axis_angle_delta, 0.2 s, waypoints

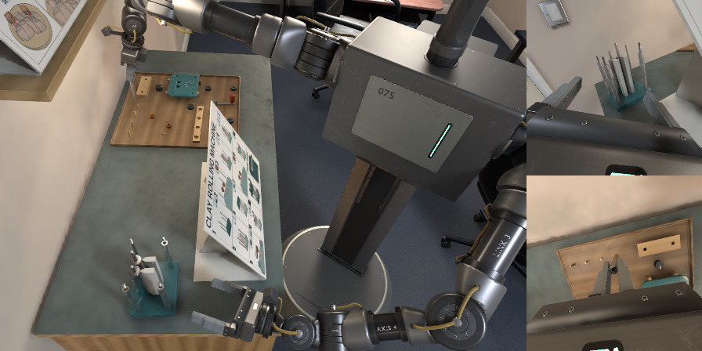R 162 -889 155, 15 -21 -97, -81 -58 0, 13. L 600 -183 121, 29 -96 0, -83 -25 -50, 110. Base. Camera 808 41 920, -56 -31 -77, -56 83 7

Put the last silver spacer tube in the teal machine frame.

right position: 4.5 9.6 3.2; rotation: -0.07 -0.91 0.41 0.2; gripper: 0.0
left position: 0.0 0.1 0.0; rotation: 0.98 0.00 -0.22 0.5
base: 0.0 0.0 -0.1
